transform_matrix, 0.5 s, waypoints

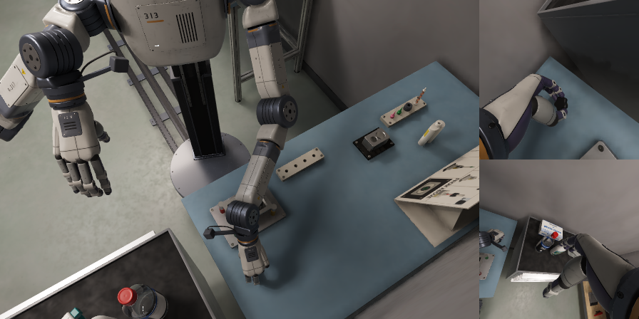R 544 -155 550, 0 0 -100, 100 0 0, 96, tips 15 -12 123, 21 106 124, 4 106 125, -13 107 122, -28 104 102. L 694 103 50, 0 1 -100, -99 -10 -1, 24, tips 15 -29 124, 24 -68 125, 6 -68 125, -10 -42 56, -22 -42 51. Base. Camera 907 81 1156, -47 4 -88, 15 99 -4
right matrix: 0.000 1.000 0.000 0.544 1.000 0.000 0.000 -0.155 0.000 0.000 -1.000 0.550; gripper: 0.096; thumb: 0.015 -0.012 0.123; index: 0.021 0.106 0.124; middle: 0.004 0.106 0.125; ring: -0.013 0.107 0.122; little: -0.028 0.104 0.102
left matrix: 0.102 -0.995 0.005 0.694 -0.995 -0.102 0.009 0.103 -0.009 -0.006 -1.000 0.050; gripper: 0.024; thumb: 0.015 -0.029 0.124; index: 0.024 -0.068 0.125; middle: 0.006 -0.068 0.125; ring: -0.010 -0.042 0.056; little: -0.022 -0.042 0.051
base: 0.000 0.000 0.000

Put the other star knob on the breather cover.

right matrix: 0.000 1.000 0.000 0.544 1.000 0.000 0.000 -0.154 0.000 0.000 -1.000 0.551
left matrix: 0.101 -0.995 0.003 0.691 -0.995 -0.101 0.008 0.103 -0.008 -0.004 -1.000 0.116; gripper: 0.010; thumb: 0.017 -0.048 0.117; index: 0.023 -0.058 0.123; middle: 0.005 -0.058 0.121; little: -0.021 -0.041 0.052
